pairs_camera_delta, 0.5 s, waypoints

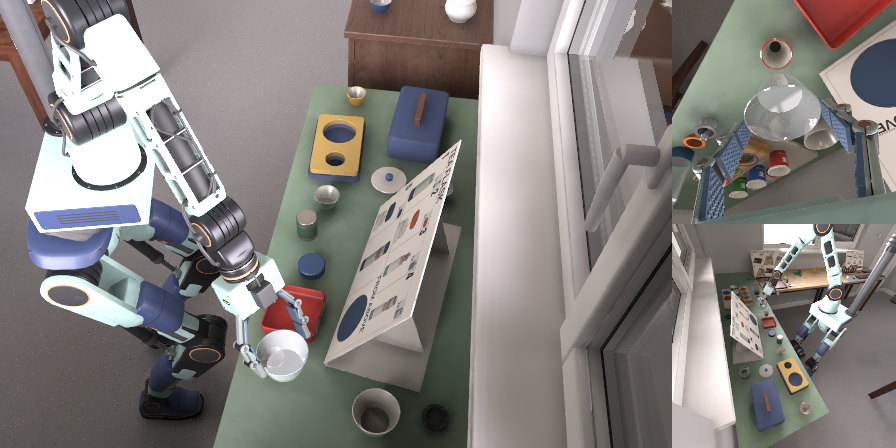R -98 220 1133, 30 79 53, 69 -56 46, 93. Base. Camera 1152, 0 -62 -78

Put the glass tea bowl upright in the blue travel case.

position x=+21 y=-101 z=+72 rotation rx=+0.6 ry=-8.9 rz=-10.5 grip=-10
